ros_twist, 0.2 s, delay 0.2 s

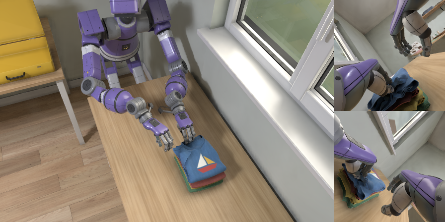R 776 -75 942, 52 4 -85, 76 42 49, 45, tips 15 17 125, 21 76 125, 4 77 125, -13 77 122. L 778 41 907, 66 -1 -75, -75 6 -66, 0, tips 14 -39 125, 20 -51 126, 4 -47 125, -12 -47 122. Base. Camera 1377 -383 2013, -56 29 -77, 42 91 3

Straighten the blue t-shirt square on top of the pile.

right_twist: {linear: {x: 0.000, y: 0.000, z: 0.000}, angular: {x: 0.00, y: 0.00, z: 0.00}}
right_gripper: {position: 0.044}
right_thumb: {thumb_x: 0.000, thumb_y: 0.000, thumb_z: 0.000}
right_index: {index_x: 0.000, index_y: 0.000, index_z: 0.000}
right_middle: {middle_x: 0.000, middle_y: 0.000, middle_z: 0.000}
right_ring: {ring_x: 0.000, ring_y: 0.000, ring_z: 0.000}
left_twist: {linear: {x: 0.000, y: 0.000, z: 0.000}, angular: {x: 0.00, y: 0.00, z: 0.00}}
left_gripper: {position: 0.000}
left_thumb: {thumb_x: -0.001, thumb_y: 0.007, thumb_z: 0.004}
left_index: {index_x: 0.002, index_y: -0.009, index_z: 0.002}
left_middle: {middle_x: 0.000, middle_y: -0.007, middle_z: 0.003}
left_ring: {ring_x: 0.000, ring_y: -0.008, ring_z: 0.000}
cmd_vel: {linear: {x: 0.000, y: 0.000}, angular: {z: 0.00}}
